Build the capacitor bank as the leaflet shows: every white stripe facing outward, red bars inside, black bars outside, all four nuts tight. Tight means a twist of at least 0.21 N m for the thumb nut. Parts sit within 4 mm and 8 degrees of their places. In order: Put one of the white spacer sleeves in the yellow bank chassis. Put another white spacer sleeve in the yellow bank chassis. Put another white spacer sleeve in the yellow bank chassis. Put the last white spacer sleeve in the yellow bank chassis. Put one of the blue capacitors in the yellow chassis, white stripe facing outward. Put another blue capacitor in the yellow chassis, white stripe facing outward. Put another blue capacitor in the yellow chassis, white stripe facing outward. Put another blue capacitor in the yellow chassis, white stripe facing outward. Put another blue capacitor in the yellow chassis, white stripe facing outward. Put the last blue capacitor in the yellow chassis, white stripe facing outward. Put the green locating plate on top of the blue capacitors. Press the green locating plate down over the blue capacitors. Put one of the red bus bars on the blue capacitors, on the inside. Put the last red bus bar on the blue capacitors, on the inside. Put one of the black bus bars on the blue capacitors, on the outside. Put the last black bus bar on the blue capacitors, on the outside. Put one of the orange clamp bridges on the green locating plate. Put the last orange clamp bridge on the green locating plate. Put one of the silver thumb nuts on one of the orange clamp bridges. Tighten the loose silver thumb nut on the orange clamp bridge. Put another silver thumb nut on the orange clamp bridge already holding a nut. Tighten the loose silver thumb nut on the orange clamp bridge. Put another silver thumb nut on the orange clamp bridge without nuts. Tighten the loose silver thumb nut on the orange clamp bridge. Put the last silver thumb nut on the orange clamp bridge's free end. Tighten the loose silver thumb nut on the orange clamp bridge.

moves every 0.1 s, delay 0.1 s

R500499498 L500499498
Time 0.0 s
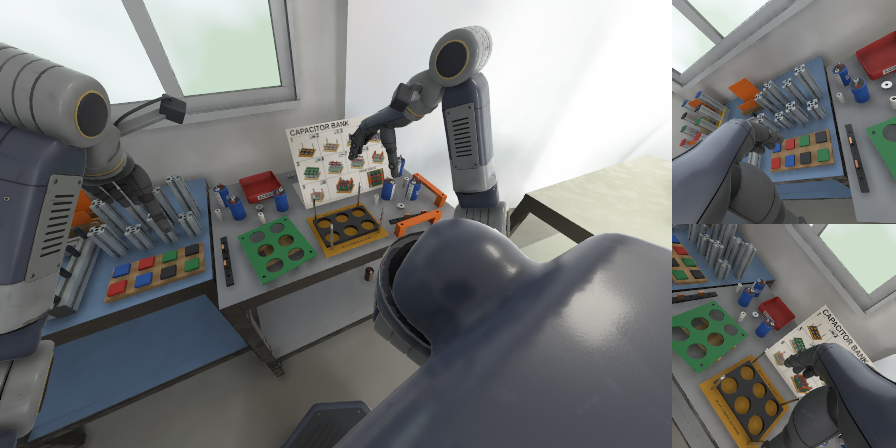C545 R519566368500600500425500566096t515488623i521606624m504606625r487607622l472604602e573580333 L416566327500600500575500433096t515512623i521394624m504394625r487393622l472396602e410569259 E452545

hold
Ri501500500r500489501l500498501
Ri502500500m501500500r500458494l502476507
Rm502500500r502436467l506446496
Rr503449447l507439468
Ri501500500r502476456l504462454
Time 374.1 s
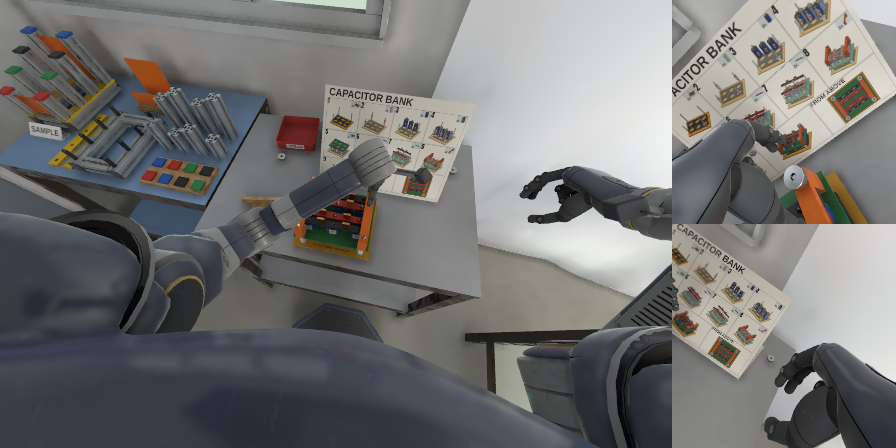C563 R596595311487598516509485598035t515522624i524571626m507571625r490541565l478539559e601613234 L524628347500600500477500403096t515512623i523394624m506395625r490460566l479461559e451615304 E512563

Lt500491501i500507501m500505500
Lt500483501i500515501m500512499
Lt500484501i500514501m500512500
Lt500487500i500511500m500512500
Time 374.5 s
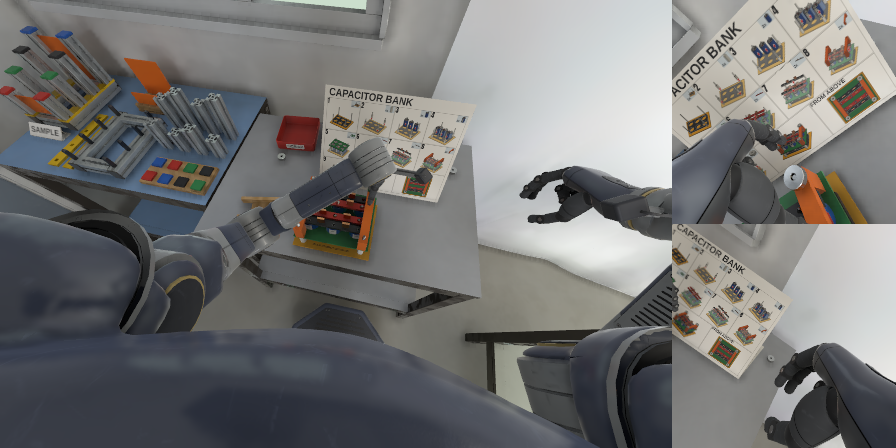C563 R596595311487598516509485598035t515522624i524571626m507571625r490541565l478539559e601613234 L524628347500600500477500403081t515500624i523405626m506403625r490460566l479461559e451615304 E512563

Lt500486500i500511500m500513500
Lt500486500i500511500m500512500
Lt500493500i500511500m500512500
Lt500497500i500505500m500506500
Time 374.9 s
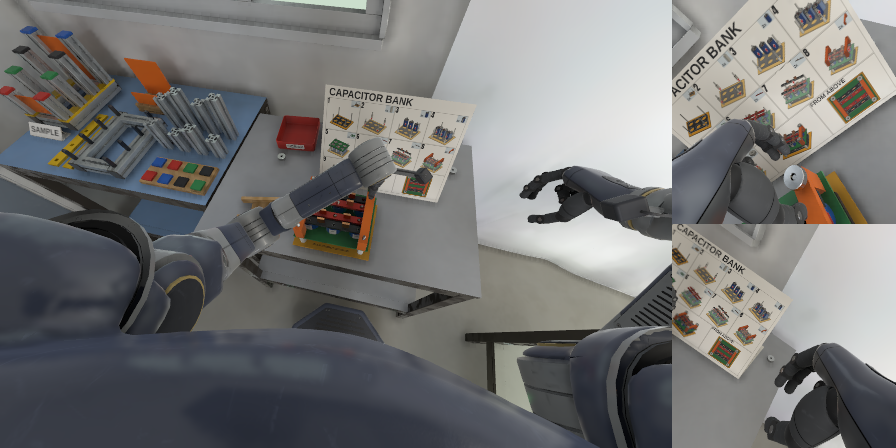C563 R596595311487598516509485598035t515522624i524571626m507571625r490541565l478539559e601613234 L524628347500600500477500403051t515484624i523419626m506417625r490460566l479461559e451615304 E512563

Lt500498500i500505500m500505500
Lm500504500
Lt500498500m500502500
Lt501488498i500507499m500507499r500500498l500499498
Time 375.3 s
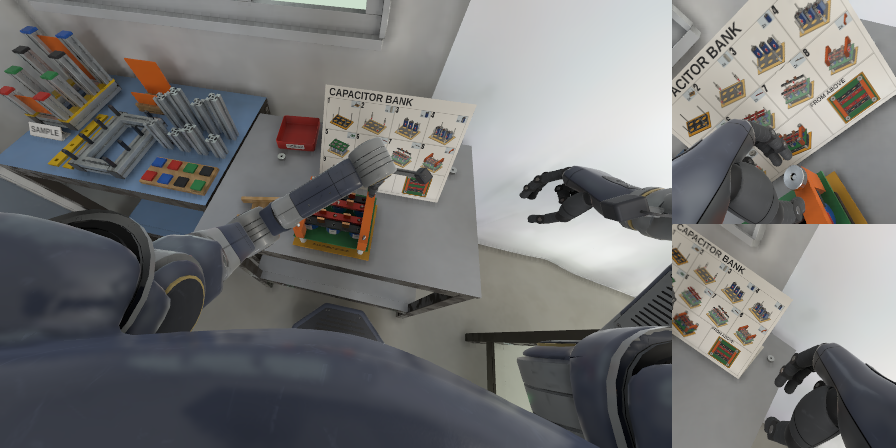C563 R596595311487598516509485598035t515522624i524571626m507571625r490541565l478539559e601613234 L524628347500600500477500403042t515482624i523425626m506425625r490460566l479461559e451615304 E512563

Lt500496500i500503500m500502500r501500500l500499500
Lt500501500i500499500m500500501r500500501l500500501
L499500499m500497500r500500501
L499505499m500498500
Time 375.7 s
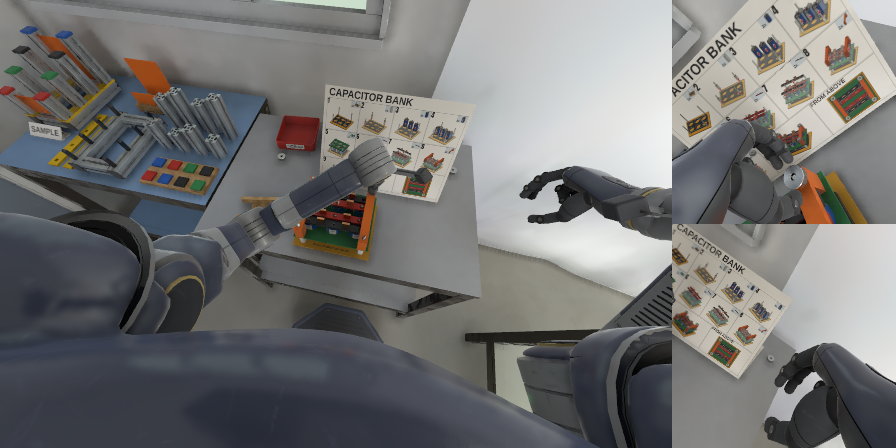C563 R596595311487598516509485598035t515522624i524571626m507571625r490541565l478539559e601613234 L524628347500600500477500403038t515479624i523426625m506426626r490460566l479461560e451615304 E512563

L499510500
L499511500
L499509500
hold
